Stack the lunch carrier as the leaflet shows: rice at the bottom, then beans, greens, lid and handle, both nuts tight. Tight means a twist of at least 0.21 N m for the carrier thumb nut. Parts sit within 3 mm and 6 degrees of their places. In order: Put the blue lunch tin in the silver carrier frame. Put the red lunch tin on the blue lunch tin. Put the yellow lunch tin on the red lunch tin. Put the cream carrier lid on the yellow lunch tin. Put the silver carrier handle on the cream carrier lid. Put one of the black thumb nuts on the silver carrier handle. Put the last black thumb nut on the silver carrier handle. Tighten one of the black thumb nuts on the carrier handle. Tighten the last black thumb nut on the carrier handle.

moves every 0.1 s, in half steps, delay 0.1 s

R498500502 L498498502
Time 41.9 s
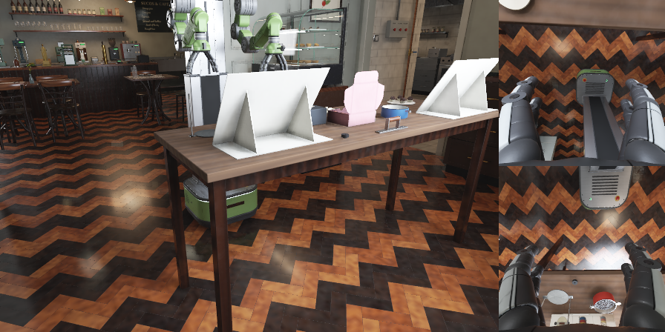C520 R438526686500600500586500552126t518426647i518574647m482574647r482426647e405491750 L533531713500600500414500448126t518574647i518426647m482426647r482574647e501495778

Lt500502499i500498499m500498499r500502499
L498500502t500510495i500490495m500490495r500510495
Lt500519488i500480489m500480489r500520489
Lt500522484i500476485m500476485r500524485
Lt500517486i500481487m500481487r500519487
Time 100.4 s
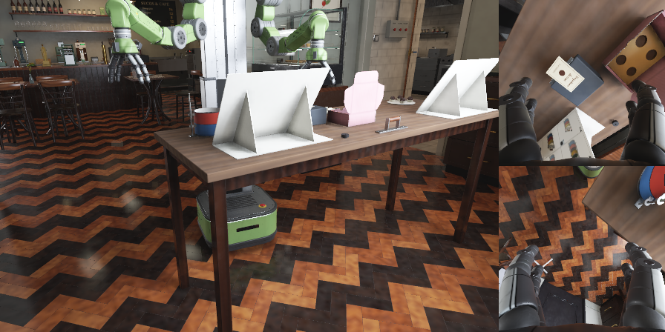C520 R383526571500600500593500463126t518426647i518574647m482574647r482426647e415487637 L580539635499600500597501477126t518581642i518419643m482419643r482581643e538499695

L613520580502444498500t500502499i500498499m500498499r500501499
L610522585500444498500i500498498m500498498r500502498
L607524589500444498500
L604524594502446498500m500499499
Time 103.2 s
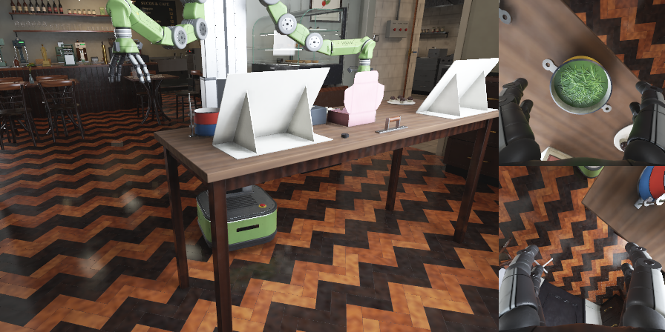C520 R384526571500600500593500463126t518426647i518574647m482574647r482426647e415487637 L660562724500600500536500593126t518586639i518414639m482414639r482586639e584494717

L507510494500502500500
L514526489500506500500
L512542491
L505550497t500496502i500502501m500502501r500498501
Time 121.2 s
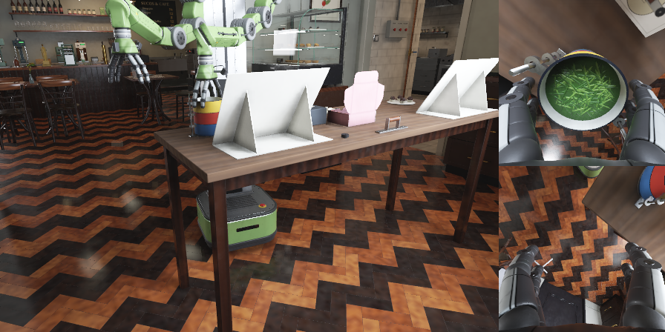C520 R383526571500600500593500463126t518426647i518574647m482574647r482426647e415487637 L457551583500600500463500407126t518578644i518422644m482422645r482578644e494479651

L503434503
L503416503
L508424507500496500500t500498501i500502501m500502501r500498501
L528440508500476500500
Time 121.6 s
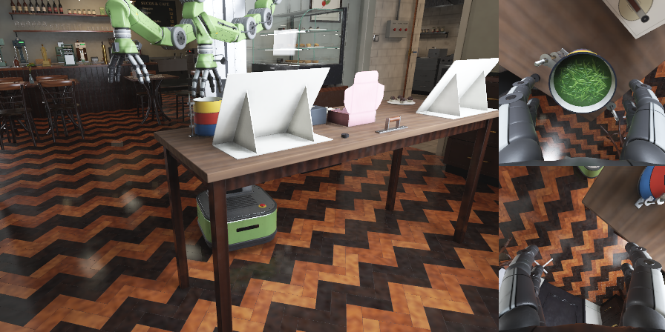C520 R383526571500600500593500463126t518426647i518574647m482574647r482426647e415487637 L457539583500600499463499407126t518578644i518422644m482422645r482578644e494478651

L556458512502454500500t500496502i500503502m500504502
L592476519502442500500t500496502i500504502m500505502r500498501
L620488523502440500500t500490504i500514505m500515505r500487505
L633500526502446500500t500498500i500503500m500502500r500497501
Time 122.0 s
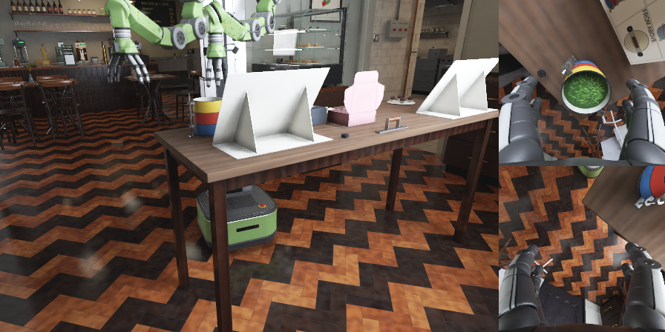C520 R383526570500600500593500463126t518426647i518574647m482574647r482426647e415487637 L474531585499600499499499400126t518572647i518428647m482429648r482573647e504483656

L635506528502450500500t500496501i500509502m500508502r500493502
L633510528502446498500t500486503i500523503m500522503r500479504
L633512528502438498500t500498499i500500499m500500498r500498499
L632514531502432498500t500502499i500497499m500496499r500501499
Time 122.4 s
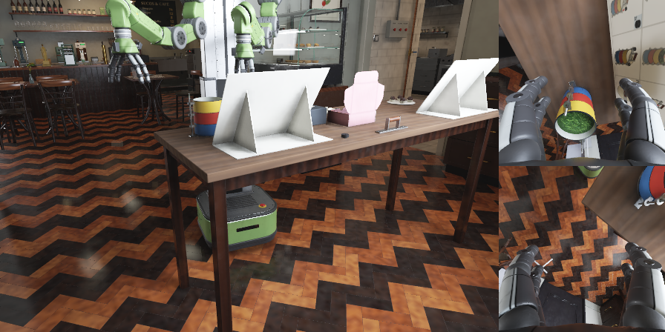C520 R384526571500600500593500463126t518426647i518574647m482574647r482426647e415487637 L497532589499600499532499405102t518562650i518444650m482444651r482559650e514488662

L632514535502428500500t500495500i500507500m500506500r500491500
L633514539502426500500t500499499i500497498m500498498r500502498
L632514541502422500500t500493500i500506500m500507500r500493500
L631516545502418498500t500501498i500492497m500492497r500507497
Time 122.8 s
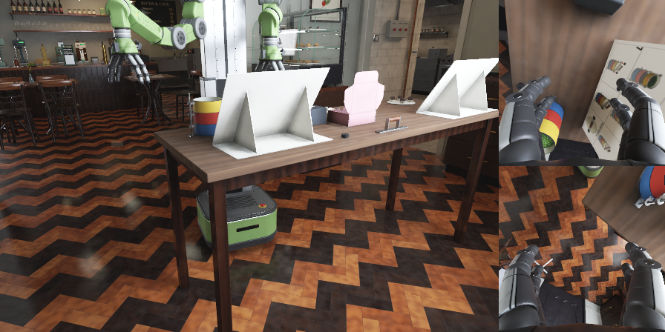C520 R383526571500600500593500463126t518426647i518574647m482574647r482426647e415487637 L524535595499600499574500432104t518562648i518442649m482442649r482558649e525494669

L628516550502414498500t500497499i500499498m500499498r500501498
L626516554502414498500i500499498m500499498r500500498
L623516559502414500500t500496499i500502499m500503499r500497499
L619518566502416500500i500504500m500504500r500496500
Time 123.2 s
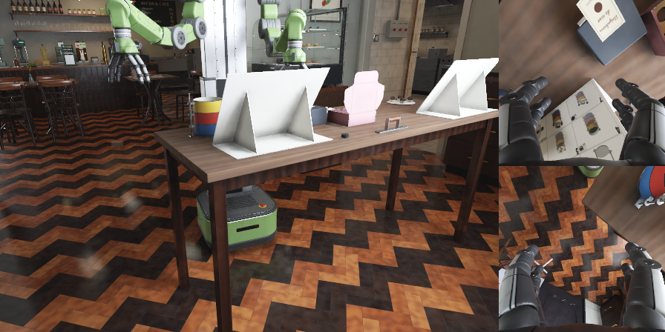C520 R383526571500600500593500463126t518426647i518574647m482574647r482426647e415487637 L553539606499600500600501493101t518558647i518441647m482441647r482558646e535500678

L616518571502418498500t500494500i500509501m500509501r500491501
L612518580502418498500t500485501i500524501m500524501r500476501
L607516585502418498500t500499500i500503500m500503500r500496500
L598518593500418500500t500502499i500499499m500499499r500502499
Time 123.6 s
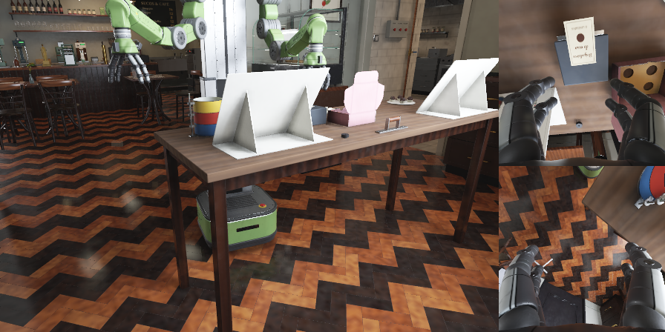C520 R383526571500600500593500463126t518426647i518574647m482574647r482426647e415487637 L576543621500600500587500550075t518547647i518456648m482457648r482542647e541504685

L591518597500416500500t500504499i500497499m500497499r500504499
L583518601502414498500t500498500i500502499
L577516602502412498500t500494500i500504500m500504500r500495500
L574518607502412500500t500493500i500504500m500504500
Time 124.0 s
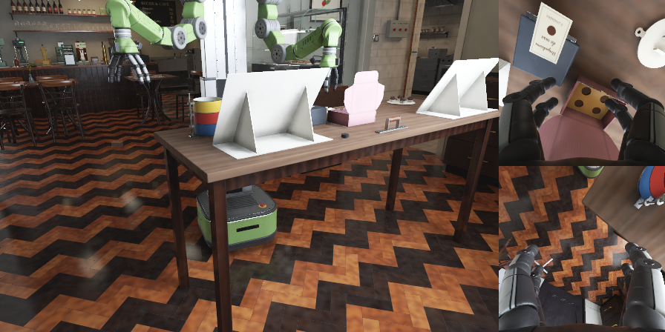C520 R383526571500600500593500463126t518426647i518574647m482574647r482426647e415487637 L594546640500600499543501590079t518549647i518454647m482454647r482546647e543508694

L573518611502416500500i500505500m500505500r500495500
L572518613502424500500t500497500m500504500
L572518613502432500500t500497500i500505500m500505500r500496500
L572518615502440500500t500495500
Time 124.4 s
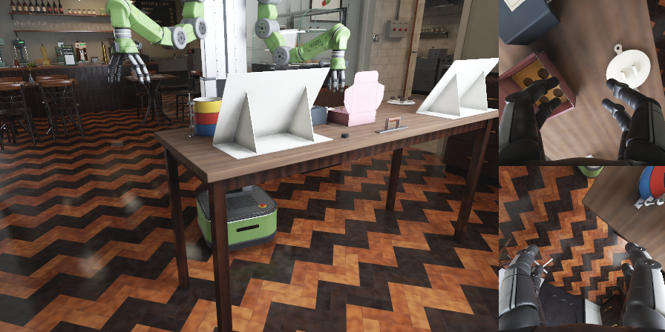C520 R383526571500600500593500463126t518426647i518574647m482574647r482426647e415487637 L607550660499600499494501600070t518544646i518458647m482458647r482542647e545510699

L570518616502446498500i500506500m500506500r500494500
L568518614502452498500t500486498i500520496m500520496r500480496
L565518611502456500500t500497500i500502500m500501500r500498500
L556514596502470500500
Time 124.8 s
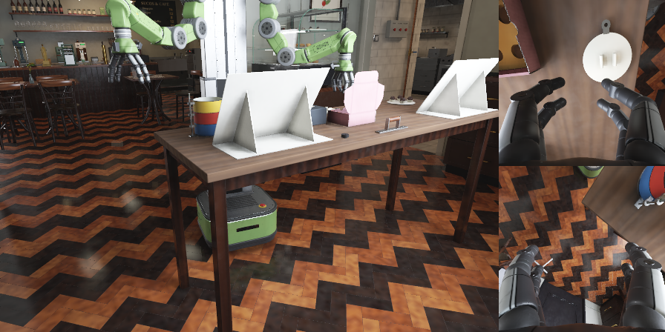C520 R384526571500600500593500463126t518426647i518574647m482574647r482426647e415487637 L623554685499600499454500589045t518533645i518472645m482472645r482529645e552511705

L541510575502484498500
L523506542
L508500517m500499500
Li500499500
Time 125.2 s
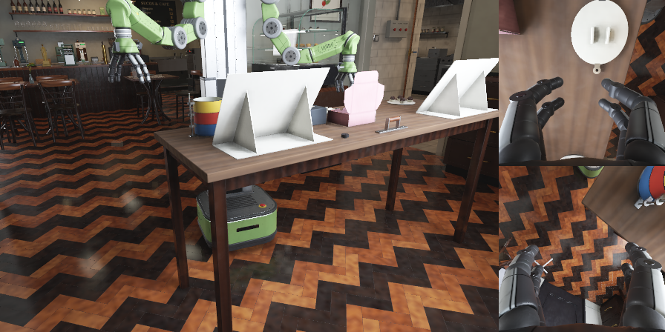C520 R384526571500600500593500463126t518426647i518574647m482574647r482426647e415487637 L629556695500600500448500585057t518537646i518464647m482463647r482537647e555511707

L498498500
hold
hold
L498500500
L498502498
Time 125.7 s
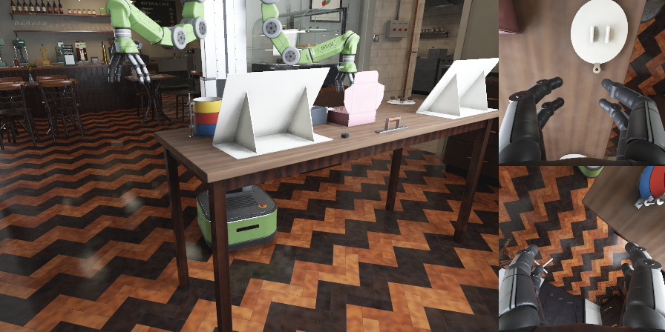C520 R384526571500600500593500463126t518426647i518574647m482574647r482426647e415487637 L629556695500600500448500585057t518537646i518463647m482463647r482537647e555511707

hold
hold
hold
B500496500
B498485500
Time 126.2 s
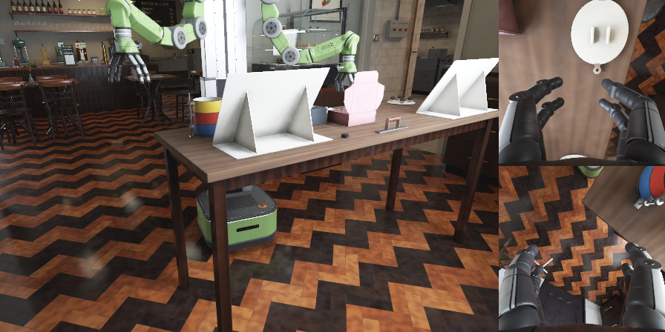C520 R384526571500600500593500463126t518426647i518574647m482574647r482426647e414487637 L629556694500600500448500586058t518537646i518463647m482463647r482537647e554511707

B495470500
B493458500
L484488499 B492454500
B492458499
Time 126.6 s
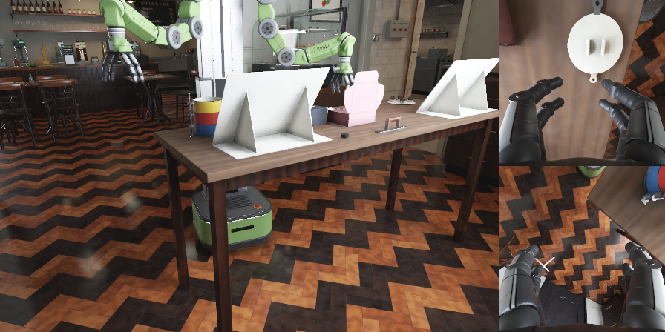C520 R372525568499600500593500463126t518426647i518574647m482574647r482426647e399487634 L617557692500600500448500585058t518537646i518463647m482463647r482537647e539511704

B494468499
B497484500
hold
hold
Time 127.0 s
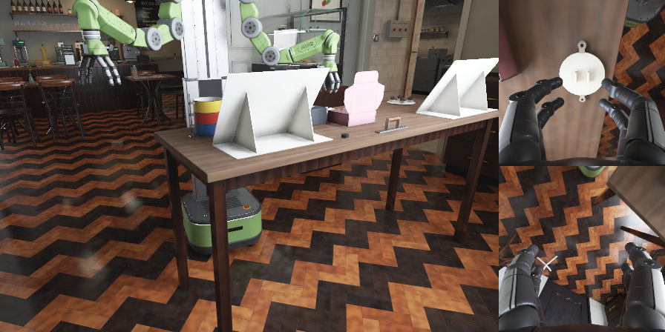C520 R357527566501600500593499462126t518426647i518574647m482574647r482426647e391487633 L603554690501600500448501586058t518537646i518463647m482463647r482537647e532511702

hold
hold
hold
hold
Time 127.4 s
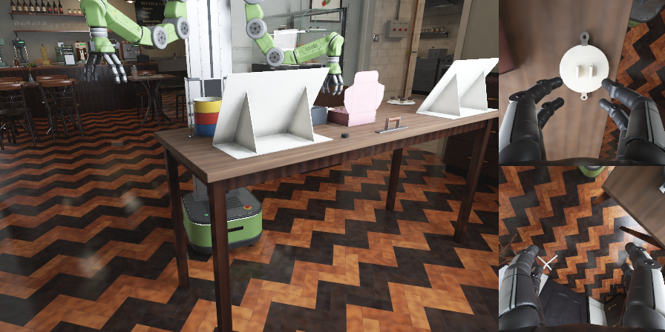C520 R363525567499600500593501463126t518426647i518574647m482574647r482426647e392487633 L608557691500600500448500585058t518537646i518463647m482463647r482537647e532511703

hold
hold
hold
hold
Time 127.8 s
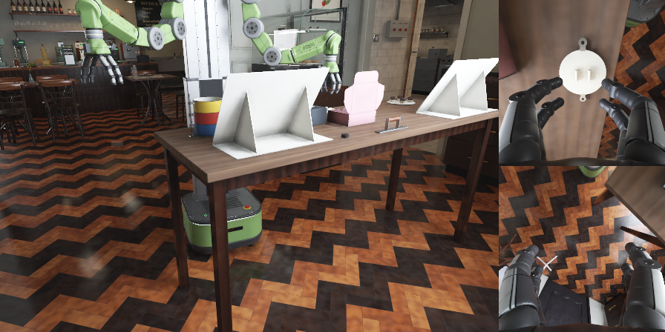C520 R359526566500600500593500463126t518426647i518574647m482574647r482426647e391487633 L605555690501600500448500586058t518537646i518463647m482463647r482537647e531511702

L503526503
L500546502
L498556502
L500550502500500500500
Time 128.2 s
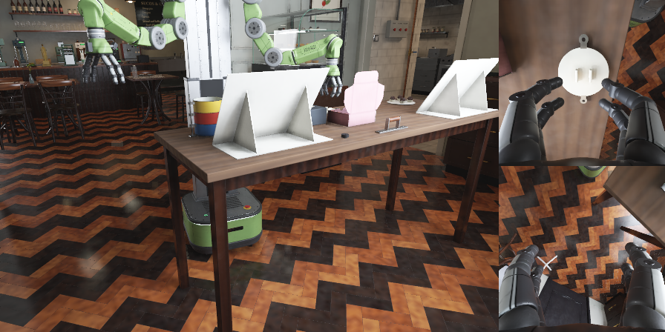C520 R360526566500600500593500463126t518426647i518574647m482574647r482426647e392487633 L606562690500600500448500586058t518537646i518463647m482463647r482537647e531512703

L500532502
L498514502
L500500502
hold
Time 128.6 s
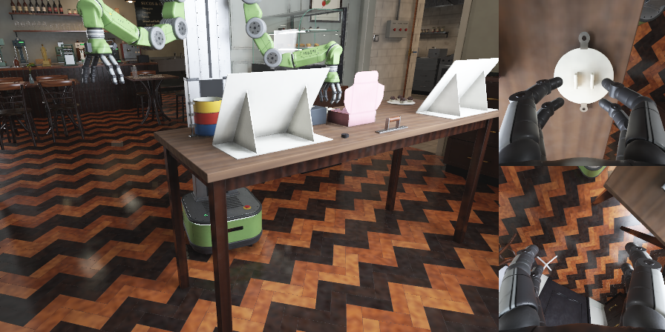C520 R360526566500600500593500463126t518426647i518574647m482574647r482426647e391487633 L606568690499600500448500586058t518537646i518463647m482463647r482537647e531512703

hold
hold
L497498503
hold
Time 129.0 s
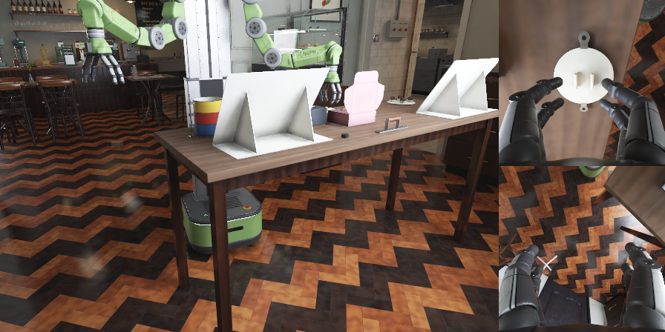C520 R360526566500600500593500463126t518426647i518574647m482574647r482426647e391487633 L606568690500600500448500586058t518537646i518463647m482463647r482537647e531513703

hold
hold
L511516512500498500500
L521532520500496500500
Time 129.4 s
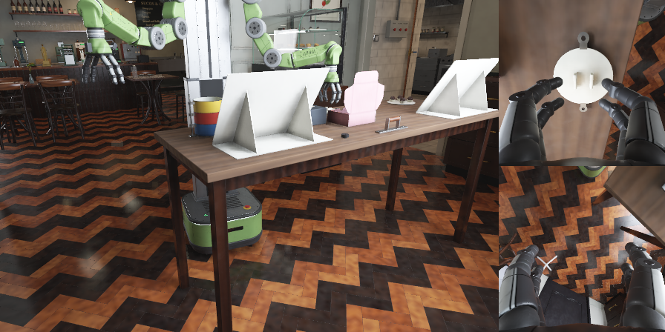C520 R360526566500600500593500463126t518426647i518574647m482574647r482426647e391487633 L606568691500600500448500586058t518537646i518463647m482463647r482537647e530513703

L518542519
L508540509
L501530504
L498516502
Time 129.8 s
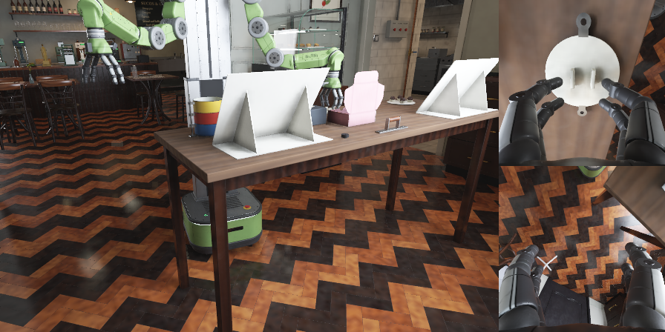C520 R360526566500600500593500463126t518426647i518574647m482574647r482426647e391487633 L609576693499600500447499585058t518537646i518463647m482463647r482537647e533512703

L498504502500498498500
hold
hold
Lt500497500i500503500m500503500r500497500
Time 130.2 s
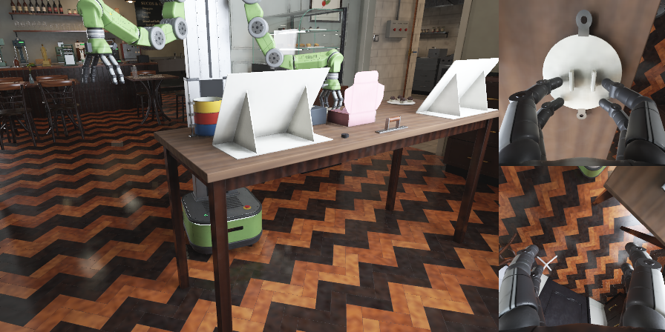C520 R360526566500600500593500463126t518426647i518574647m482574647r482426647e391487633 L609577693500600500446500584057t518537646i518463647m482463647r482537647e533512703

Lt500496500i500506499m500506499r500494499
L500500500t500487498i500520496m500520496r500480496
Lt500498500i500503500m500503500r500497500
Li500496501m500496501r500504501
L498500502t500505501i500491502
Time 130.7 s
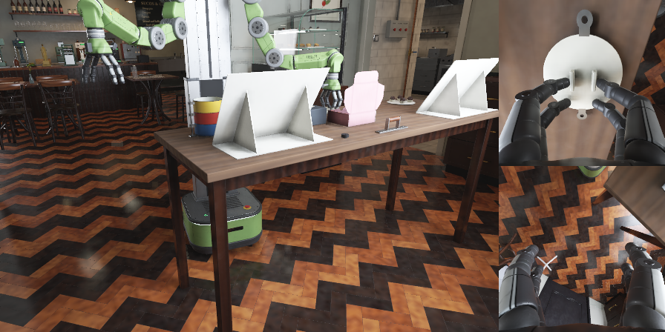C520 R360526566500600500593500463126t518426647i518574647m482574647r482426647e391487633 L609578693500600500446500584038t518528646i518475645m482476645r482524645e533512703

Li500495501
hold
hold
L498500500t500497500i500503500m500503500r500497500
Lt500492500i500508500m500508500r500493500
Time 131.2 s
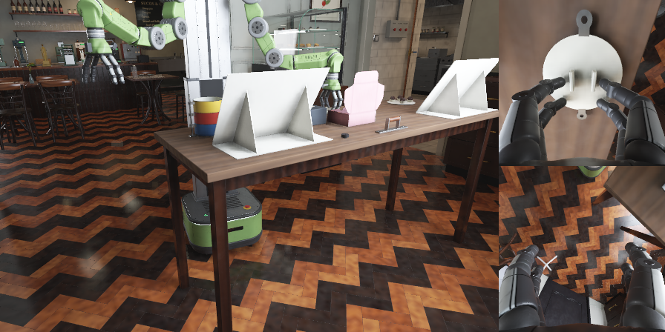C520 R360526566500600500593500463126t518426647i518574647m482574647r482426647e391487633 L609578693500600500446500584050t518533647i518467647m482467647r482533646e533513703

Lt500488500i500512500m500512500r500488500
L498502500t500488500i500512500m500512500r500488500
Lt500496498i500506498m500506498r500495498
Lt500485493i500522491m500518492r500482492
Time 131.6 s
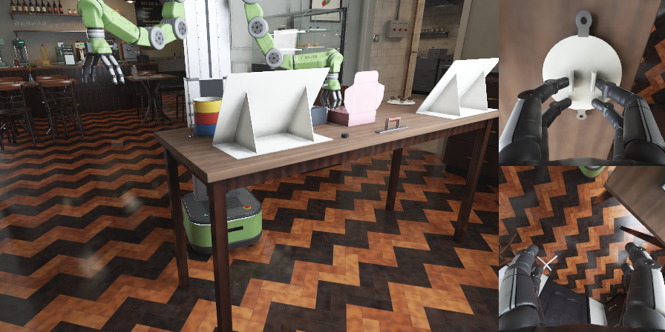C520 R360526566500600500593500463126t518426647i518574647m482574647r482426647e391487633 L609577693500600500446500584035t518525648i518474647m482479647r482521646e533513703

Lt500475488i500536482m500530484r500471484
Lt500471487i500539480m500529483r500470484
Lt500469487i500541480m500520490r500480490
hold
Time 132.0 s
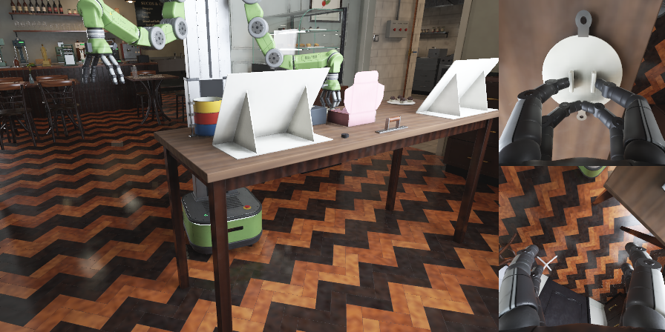C520 R360526566500600500593500463126t518426647i518574647m482574647r482426647e391487633 L609578693500600500446500584032t518524646i518476646m482495639r482505639e533513703

L498500502m500519490
L498496502i500541479
L498470500500504500500
L497438495500510500500
L487408478500526500500
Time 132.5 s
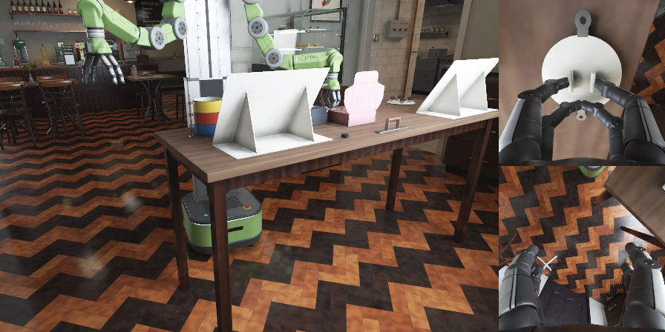C520 R360526566500600500593500463126t518426647i518574647m482574647r482426647e391487633 L609576693500600500447500585032t518524646i518475646m482495640r482505640e532513703

L475398460500540502500
L459406435500550502500
L447424415500552502500
L438446401500552502500
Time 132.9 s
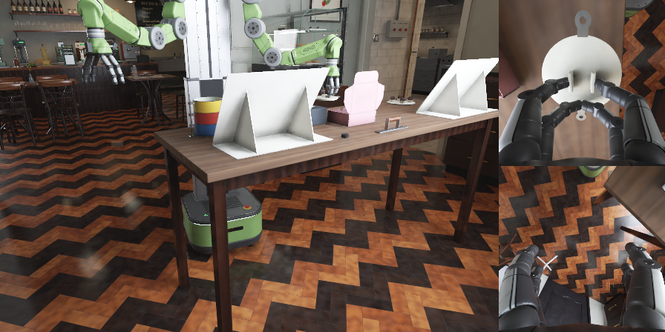C520 R360526566500600500593500463126t518426647i518574647m482574647r482426647e391487633 L602556683500600500473500596032t518524646i518475646m482495640r482505640e529511700

L434460394498552502500
L429470391498552502500
L427472391498554502500
L428474393498554502500
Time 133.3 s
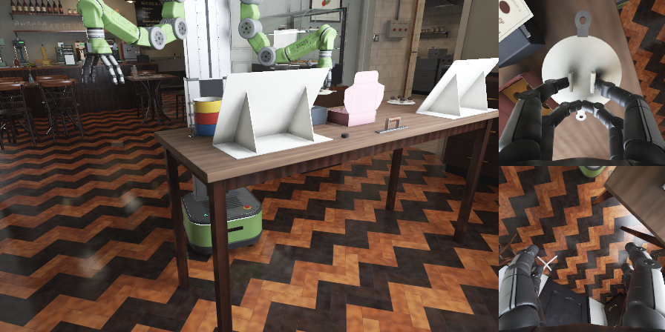C520 R360526566500600500593500463126t518426647i518574647m482574647r482426647e392487633 L588548662500600501509499600032t518524646i518475646m482495640r482505640e523509695

L426472393498556500500
L424472396498558500500
L422472396498558502500
L421472399500560502500
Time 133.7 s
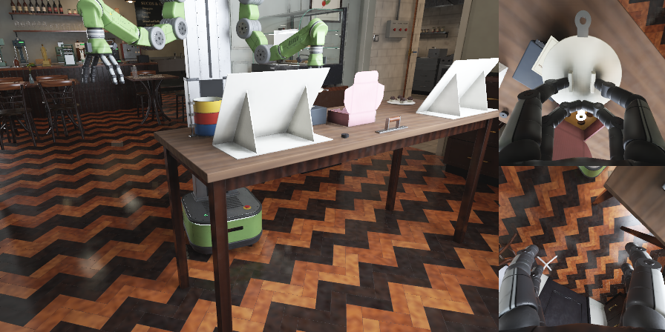C520 R360526566500600500593500463126t518426647i518574647m482574647r482426647e392487633 L573543640501600501547499588032t518524646i518475646m482495640r482505640e520506689

L417472401498562502500
L410472407498562502500
L404472414498562500500
L397470422498560500500
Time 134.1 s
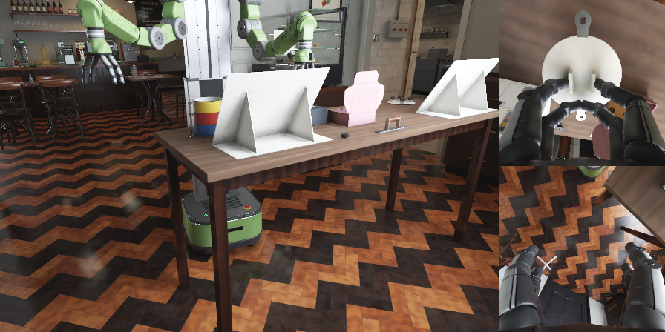C520 R360526566500600500593500463126t518426647i518574647m482574647r482426647e392487633 L558538623500600501576499565032t518524646i518475646m482495640r482505640e519502683

L393472429498560502500
L388472436498560502500
L385474441498560502500
L384474445498560502500
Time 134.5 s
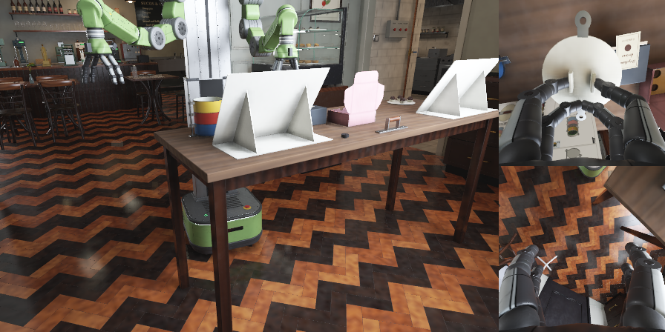C520 R360526566500600500593500463126t518426647i518574647m482574647r482426647e392487633 L533532607501600501598499522032t518524646i518475646m482495640r482505640e511496675

L383474450498560502500
L381474452498558500500
L380474454498556500500
L380476458500554502500
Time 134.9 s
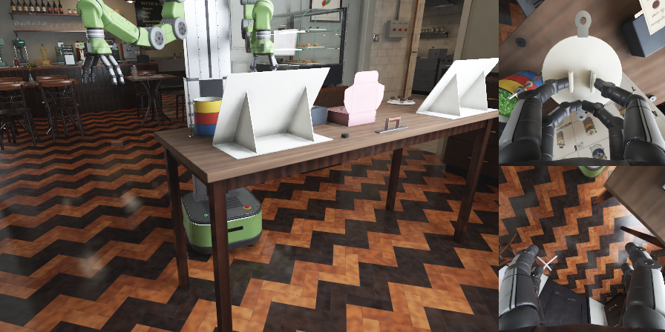C520 R360526566500600500593500463126t518426647i518574647m482574647r482426647e392487633 L508528596501600501598499481032t518524646i518475646m482495640r482505640e504491667

L379478461500550502500
L377478463498546502500
L376480466498544502500
L376486466498544502500
